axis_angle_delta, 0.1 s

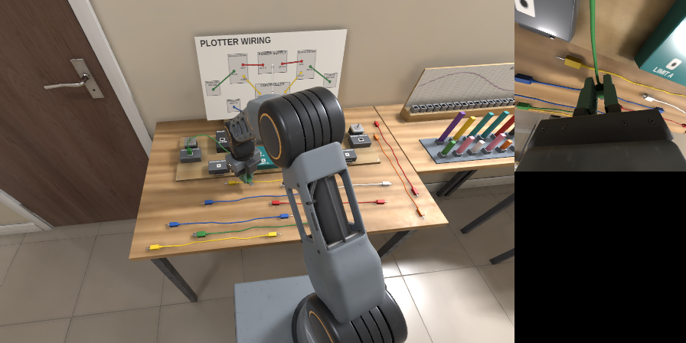R 512 140 47, -5 -4 -100, 54 -84 0, 14. Base. Head -7 52. Camera 16 158 692, 62 -7 -78, -11 -99 0

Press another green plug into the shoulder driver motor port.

position: 1.9 1.6 3.2; rotation: 0.49 -0.85 -0.17 13.5; gripper: 0.0
base: 0.0 0.0 0.0
